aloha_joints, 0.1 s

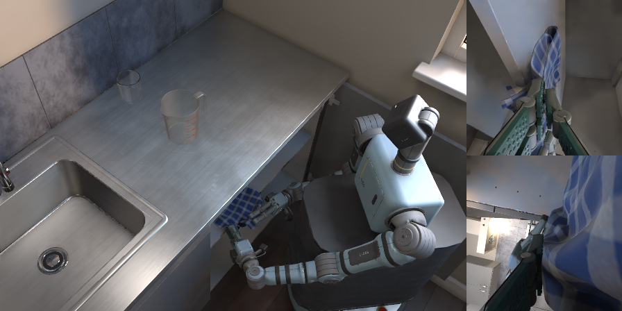R joints -11 5 82 130 -42 -48, 421 -118 550, 83 54 13, 20 -8 -98, 2. L joints 36 -8 42 72 -69 -6, 510 -70 563, 22 -94 -26, 6 -25 97, 2. Torso joints 47. Camera 675 782 2090, -11 -61 -78, -99 13 4
[0.628, -0.135, 0.741, 1.251, -1.208, -0.113, 0.01, -0.191, 0.087, 1.439, 2.265, -0.737, -0.842, 0.01, 0.047]

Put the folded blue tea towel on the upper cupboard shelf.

[0.627, -0.135, 0.744, 1.248, -1.208, -0.111, 0.00, -0.193, 0.103, 1.533, 2.219, -0.679, -0.638, 0.00, 0.047]
